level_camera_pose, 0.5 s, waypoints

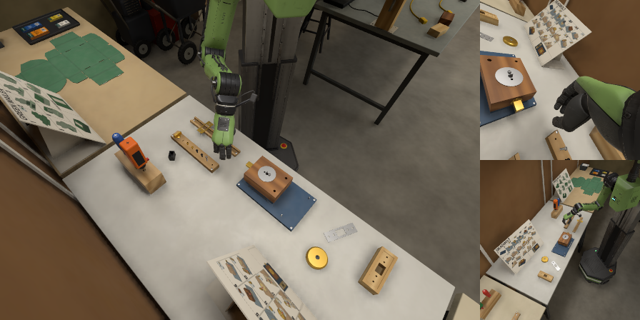R -40 678 471, -4 100 -2, -14 -3 -99, 14, tips 15 32 124, 23 62 125, 6 62 125, -10 40 66. Base. Camera 806, 0 84 54, 100 -1 0
R490669368496600498486497401014t500500500i500500500m500500500r500500500 B500500500

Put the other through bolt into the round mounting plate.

R472681376498600495469495405014
